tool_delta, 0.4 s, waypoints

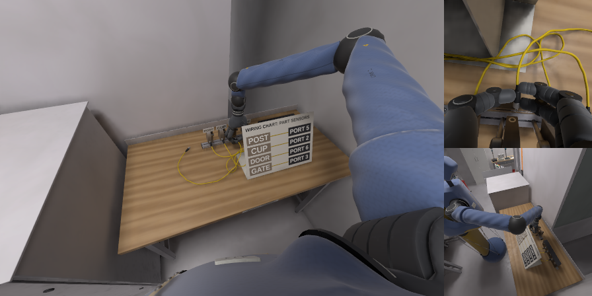R 91 695 672, 2 98 -20, -93 -5 -37, 5, tips 0 -16 158, 15 9 160, -15 14 159. Base. Head -15 48. Camera 769, 0 75 66, 100 0 0

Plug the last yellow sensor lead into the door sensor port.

R496496517506484499495t500507496i500493496m500494497 B500500501
